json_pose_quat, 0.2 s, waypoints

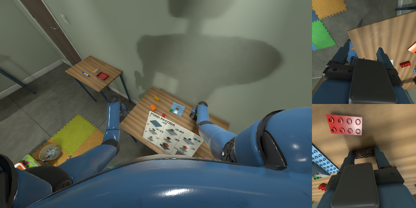R 476 -443 774, 0 0 -100, -73 -68 0, 63. L 538 219 902, -1 0 -100, 41 -91 0, 84. Base. Camera 98 -10 1728, 52 -7 -85, -14 -99 0
{"right": {"position": [0.476, -0.443, 0.774], "rotation": [0.001, -0.918, 0.397, 0.001], "gripper": 0.063}, "left": {"position": [0.538, 0.219, 0.902], "rotation": [0.000, 0.978, 0.207, -0.003], "gripper": 0.084}, "base": [0.000, 0.000, 0.000]}

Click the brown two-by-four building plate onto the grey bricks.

{"right": {"position": [0.476, -0.443, 0.781], "gripper": 0.050}}
